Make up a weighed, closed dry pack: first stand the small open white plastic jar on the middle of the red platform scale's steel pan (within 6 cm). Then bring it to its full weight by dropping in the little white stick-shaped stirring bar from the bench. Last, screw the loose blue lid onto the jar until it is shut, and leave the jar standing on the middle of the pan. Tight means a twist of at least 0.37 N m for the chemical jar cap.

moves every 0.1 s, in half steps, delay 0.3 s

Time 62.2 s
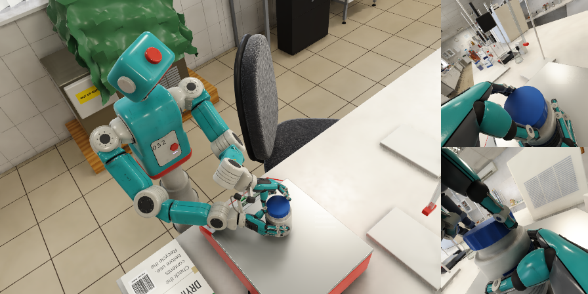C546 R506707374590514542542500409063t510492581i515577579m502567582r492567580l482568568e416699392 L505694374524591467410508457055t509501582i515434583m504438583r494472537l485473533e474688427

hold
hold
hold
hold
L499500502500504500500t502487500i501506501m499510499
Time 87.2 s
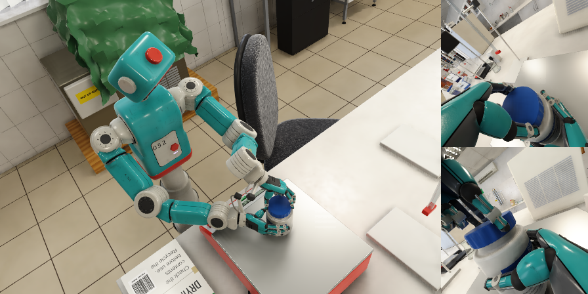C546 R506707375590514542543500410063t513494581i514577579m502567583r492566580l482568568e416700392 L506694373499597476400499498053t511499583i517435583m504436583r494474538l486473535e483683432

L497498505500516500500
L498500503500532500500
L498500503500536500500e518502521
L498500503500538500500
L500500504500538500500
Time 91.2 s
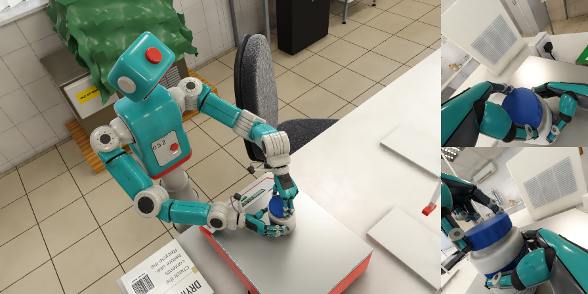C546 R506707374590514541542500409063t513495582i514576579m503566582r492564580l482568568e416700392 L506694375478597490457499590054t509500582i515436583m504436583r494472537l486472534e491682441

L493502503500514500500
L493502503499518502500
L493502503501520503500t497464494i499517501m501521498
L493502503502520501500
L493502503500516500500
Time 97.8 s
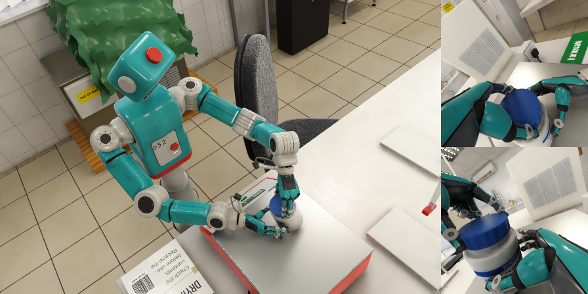C546 R506707374590514541541500409063t512487579i514585573m502576579r490572577l480579560e416699392 L507694375477597495476499597054t509500582i515436583m504436583r494472537l486472533e491679439

Ri500502497
Ri500502498
Rt500499499
hold
Ri500502497
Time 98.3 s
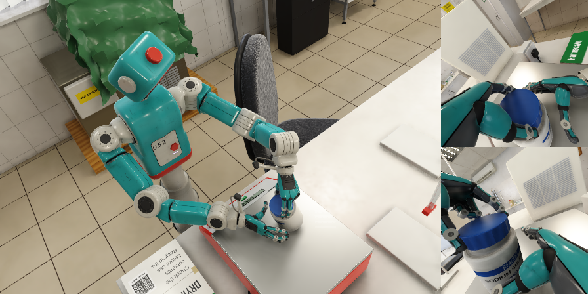C546 R506707374590514541541500409063t510476570i514587572m502588571r492588568l480582556e416700392 L507694375477597495476499597054t509500582i515436583m504436583r494472537l486472533e491679439

Ri500502497
Ri500502497
L494498501498496503500
L493496500496492509500
Ri500501498 L494496498495486516500t503464494m500522497
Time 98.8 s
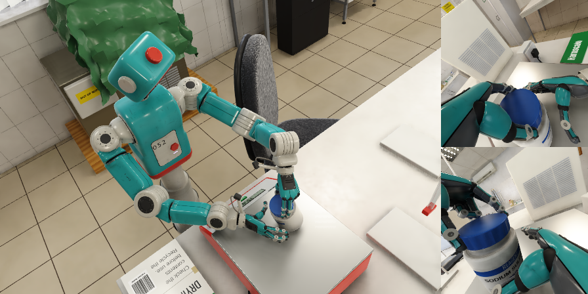C546 R506707374590514541541500409063t510475570i514587572m502588571r492588568l480582555e416700392 L507694375477597495476499597054t509500582i516436583m504436583r494472537l486472533e491679439

Ri500501498 L494496498491484518500
Ri500502498 L494496501490482520500
L494500501490480520500
R492496505i500502497 L493504500489482517500
L494506498490484515500
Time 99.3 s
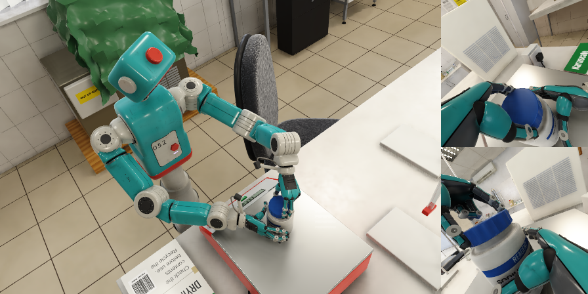C546 R506707374590514541541500409063t510475570i514586573m502588571r492588568l480583555e416700392 L506693374465592485464501593054t509500582i515436583m504436584r494472537l486472533e491682440

L496504500492488512500
L496504500495492508500
Ri500502497 L496504502
Ri500502497
Ri501501497
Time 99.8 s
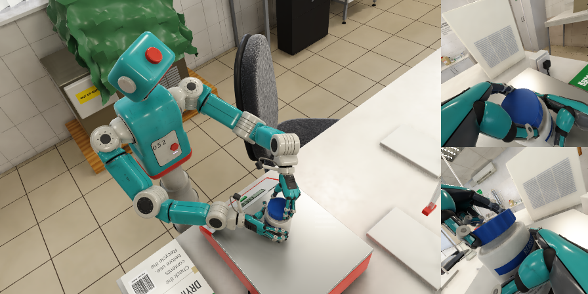C546 R506707374590514541541500409063t510475570i514587572m502588571r492588568l480583555e415700392 L505694373456586473452503588054t510500582i515436583m504437584r494472537l486472533e491686442

Ri501501496
Ri501500498
hold
Ri500500501
hold
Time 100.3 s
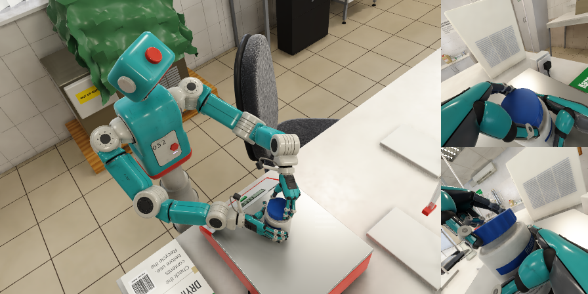C546 R506707374590514541541500409063t510475570i514588569m502588571r492588568l480583555e416700392 L505694373456585473452503588054t510500582i516436583m504437584r494472537l486472533e491686442

L496498502500500500500
hold
hold
hold
hold
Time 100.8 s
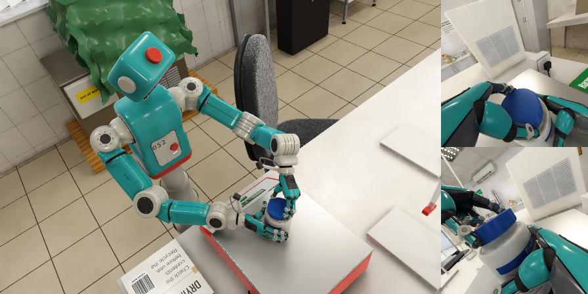C546 R506707374590514541541500409063t510475570i514588570m502588571r492588568l480583555e416700392 L505694373455585472452503588054t510500582i515436583m504437584r494472537l486472533e491686442

hold
hold
hold
Lt500466494i498516501m500520497
Lt499483500i499508501m501510500
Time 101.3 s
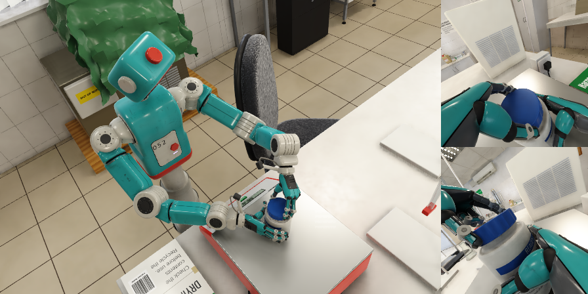C546 R506707374590514541541500409063t510475570i514588570m502588571r492588568l480583555e416700392 L505694373456585473452503588054t510500582i515436583m504437584r494472537l486472533e491686443

Lt500501500i500499500m501500500
Lt500502500i500498500m500498500
Lt500503500i500497500m500496500
Lt500502500
hold
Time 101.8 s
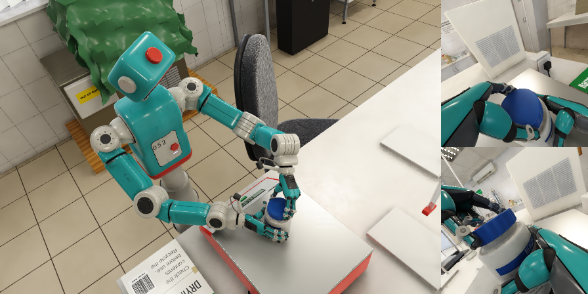C546 R506707374590514541541500409063t510475570i514588570m502588571r492588568l480583555e416700392 L505694373456585473452503588058t510503582i516434583m504435584r494472537l486472533e491686442

Lt500501500
Lt500502500i500499500m500499500r500501502l500500501
Li500498499m500498499r500501504l500501503
Lt500502499
Ll500501504
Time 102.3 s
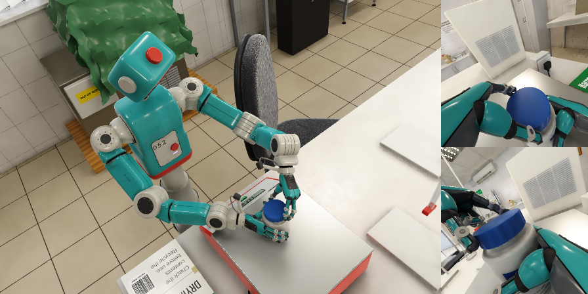C546 R506707374590514541541500409063t510475570i514588570m502588571r492588568l480583555e415700392 L505694373455585473452503588063t510506582i516433583m504432584r494472537l486472534e491686443

L494496501i500499500r500500503l500501503
L493496503506480499500t500501500
L492496505512448496500
L492496505515428495500
L493496503517424496500r500500501
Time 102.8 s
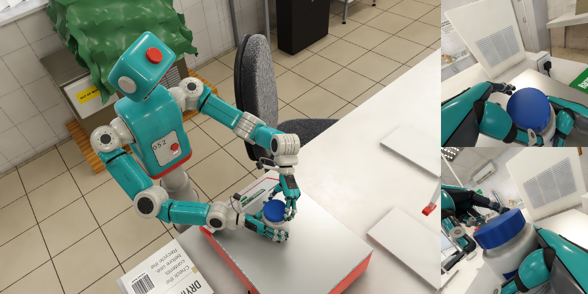C546 R506707374590514541541500409063t510475570i514588570m502588571r492588568l480583555e415700392 L505694373457586472447502585063t510508581i516430582m504430583r494473542l486474539e491686443

L493498503517422496500
L493496503518422495500
L493496503518422495500
L493496503517422496500
Ri499499500 L493500503517424496500
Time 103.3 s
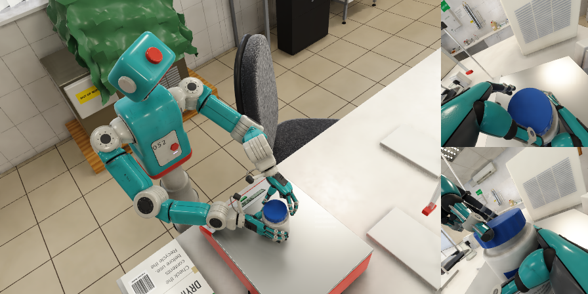C546 R506707374590514541541500409063t510475570i514588570m502588571r492588568l480583555e415700392 L505693372484592465405495531063t509509581i516431582m504430583r494473544l486474539e488687438

L493504503518424495500t501498501
L493504503513444494500
L495502504507474497500t501498501
hold
L498500506
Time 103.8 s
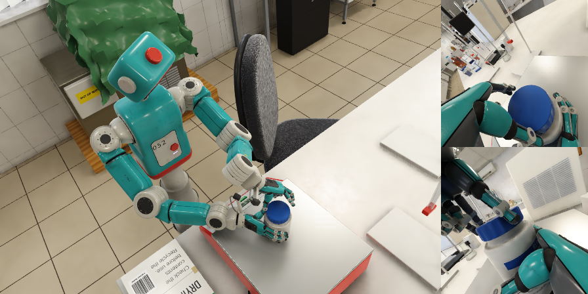C546 R506707373590514541541500409063t510475570i513587570m502588571r492588568l480583555e416700392 L506694372508597477406500465063t510508581i516431582m504430583r494473544l486474539e477678425

hold
Lt501500500
Lt500501500
hold
hold
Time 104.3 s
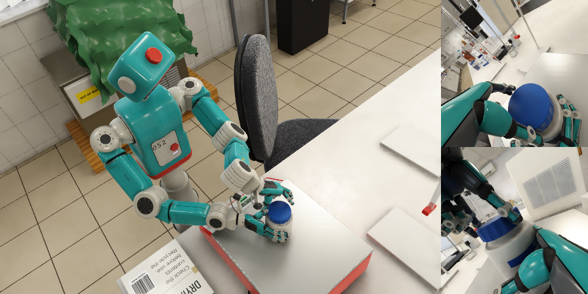C546 R506707374590514541541500409063t510475570i513587570m502588571r492588568l480583555e415700392 L506694372509597478407500462063t510507582i516431582m504430583r494473544l486474539e477677425

hold
hold
hold
hold
hold
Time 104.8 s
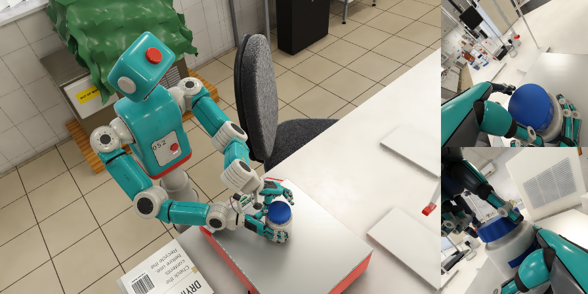C546 R506707374590514541541500409063t510475570i513587570m502588571r492588568l480583555e415700392 L506694372509597478407500462063t510508581i516431582m504430583r494473544l486474539e477677425

hold
hold
R494496498t500503503i501496504m500495504r500495504l501496505 L497498501
R491496492t500504504 L496496495
R491496487m500495504r500495504l501496504 L497496491
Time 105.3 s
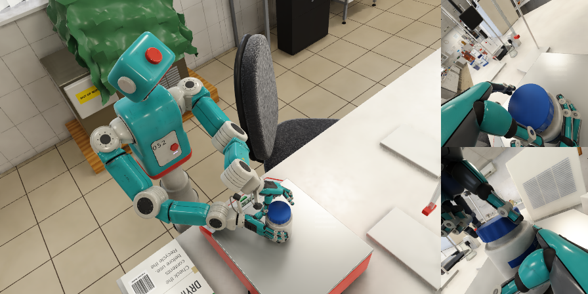C546 R506707374590514541541500409063t510475570i513587570m502588571r492588568l480583555e415700392 L506694372509597478407500462063t510508581i516431582m504430583r494473544l486474539e477677425

R490498489t500503502i500495503m500495503r500496503 L495498492
hold
R494498501t500502501
Rt500502501i499500500
Rt500509504i500495502m500496501
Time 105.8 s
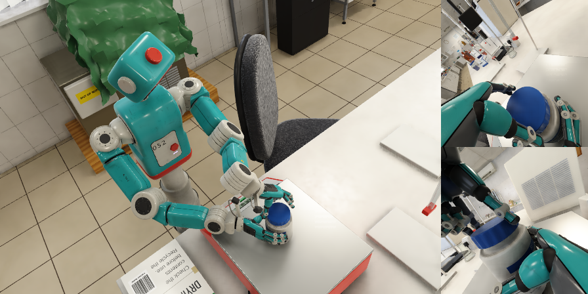C546 R504706370590514541541500409063t510480574i514580575m502581576r492581574l481578560e415698390 L506694369509597478407500462063t510508581i516431582m504430583r494473544l486474539e474674423

Rt500501502i500501500m501500500
Rt500508504i500496502m500497501
Rt501518506i500491504m500495502
Rt500496498i500501500m500502500
Ri500505498m500504499
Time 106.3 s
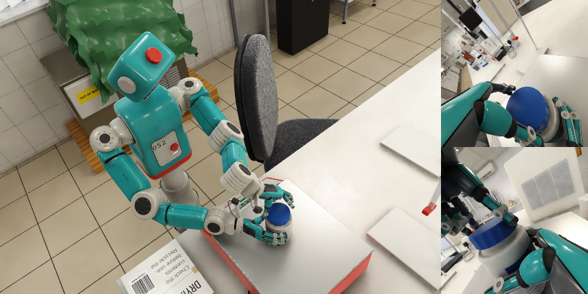C546 R504706370590514541541500409063t510485578i514578576m503578577r492580574l481578560e415698389 L506694369509597478407500462063t510508581i516431582m504430583r494473544l486474539e474674423

Rt499488495
hold
hold
hold
hold
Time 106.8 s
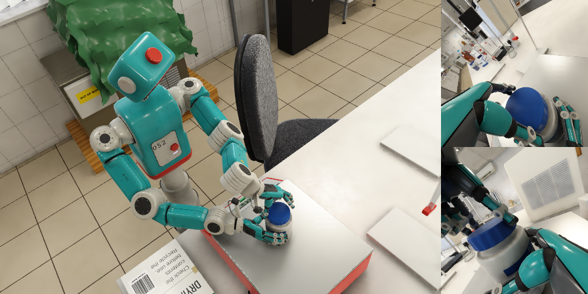C546 R504706370590514541541500409063t510483576i514580576m503580577r492580574l481578560e415698389 L506694369509597478407500462063t510508581i516431582m504430583r494473544l486474539e474674423

hold
hold
hold
hold
hold
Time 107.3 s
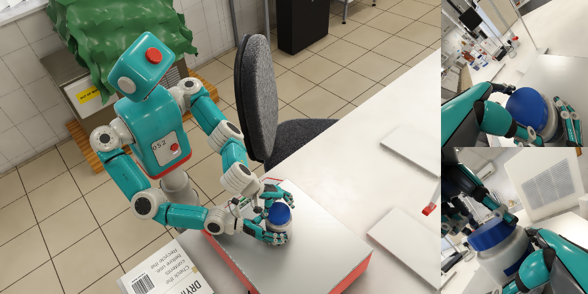C546 R504706370590514541541500409063t510482576i514580576m503580577r492580574l481578560e415698389 L506694369509597478407500462063t510508581i516431582m504430583r494473544l486474539e474674423

hold
hold
Rt500501500i500496502m500496502r500497502l500498503 L497498505t500496501i500502501m500504500
Rt500505502i500495503m500495503r500495503l500496504 L496500502t500494501i500504501m500505500e498486499
Ri500495503m500495503r500495503 Lt500494501m500505500
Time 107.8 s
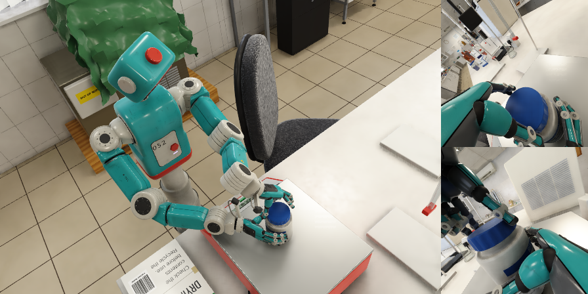C546 R504706370590514541541500409063t510482576i514580576m503580577r492580574l481578560e415698389 L506694369509597478407500462063t510508581i516431582m504430583r494473544l486474539e474674423

R497498505i500496503m500495503r500495503l501496503 Lt500499500i500504500m500505500
Ri500496503m500495503r500495503l501496503 Li500499500m500505500
Rt500501501i500498501m500495502r500495502l500496503 Lt500499501i500499500m500501500
Rt500501501i500499499m500495501r500495501l500495504 Lt500484503i499507501m500506500r500500499
Rt500502502m500499500r500495501l500495503 L496498507t501470501i499515502m501514499r500500498l501500498
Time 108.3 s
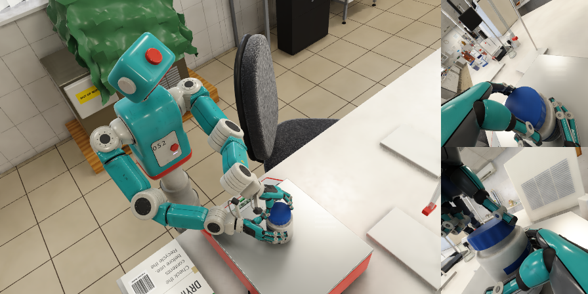C546 R504706370590514541541500409063t510487578i514575580m503573581r492573579l482572565e415698389 L506694369509597478407500462061t510506581i516434583m504436583r494473544l486474539e474672423

R497498508t500503502r500496501 Lt502462497i499520501m501521497
Rt500505502r500499501 Li499520501r499500498
Rt500507502 Li498521500m500522496l500500498
Rr500499500 Lt504466495r500500498
Rr500499500
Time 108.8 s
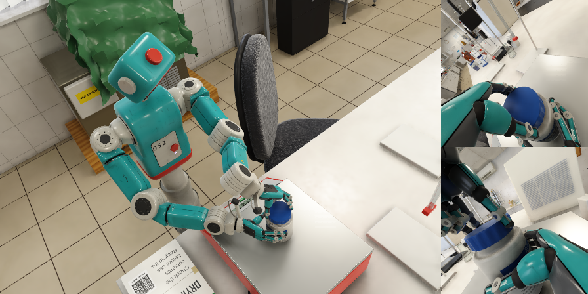C546 R504706370590514541541500409063t510491581i514574580m503571582r492569580l482566569e415698389 L506694369509597478407500462054t509500583i517435583m503436583r494473542l486474537e475673423

Rt500508501i500492503m500499500l500503498
Rt501523502i500484505m500495501r500496501l500502499 Lm501521497r500500498l500500499
Rt502536498i500477505m500490501r500494501
Rt502540495i500476504m500490501r500493501
Rt502539494m500489501r500493501l500499501
